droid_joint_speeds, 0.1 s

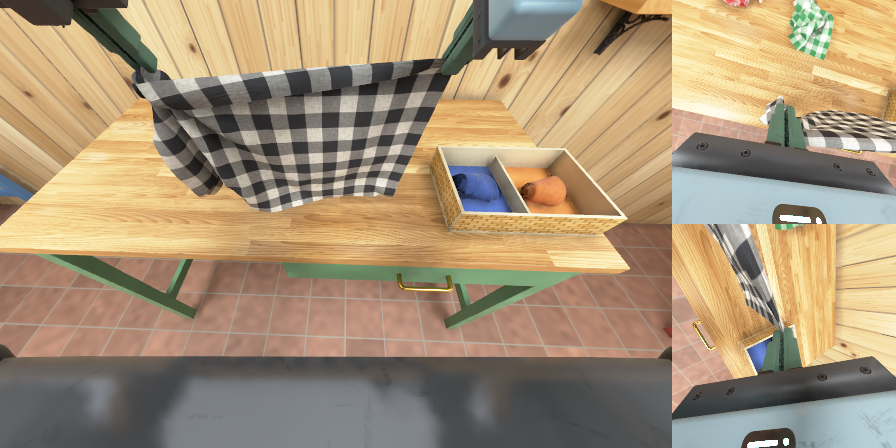R joints 146 36 -79 111 -96 97 -16, 519 -140 1138, 57 0 -82, 82 0 57, 3. L joints 147 49 -80 109 -88 99 61, 515 235 1139, 48 0 -88, 1 -100 0, 2. Torso joints 353. Base. Head 0 55. Camera 201 2 1244, 58 0 -82, 0 -100 0

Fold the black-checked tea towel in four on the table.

[-0.02, 0.00, -0.01, -0.04, -0.02, -0.02, -0.04, 0.97, -0.02, -0.03, -0.02, -0.05, -0.02, -0.01, -0.02, 0.97, 0.000, -0.053, 0.028, 0.00, 0.00, 0.00]
